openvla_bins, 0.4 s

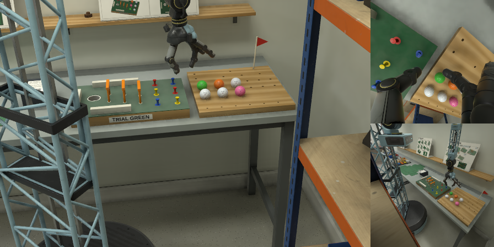R -5 -235 1891, 9 84 54, 80 -39 47, 51, tips 0 -38 176, 30 122 159, 0 36 178, -30 125 157. Base. Camera 832, -3 -87 -50

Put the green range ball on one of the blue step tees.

140 130 123 122 78 102 90 128 128 128 128 128 128 128 128 128 128 128 128 128 128 128
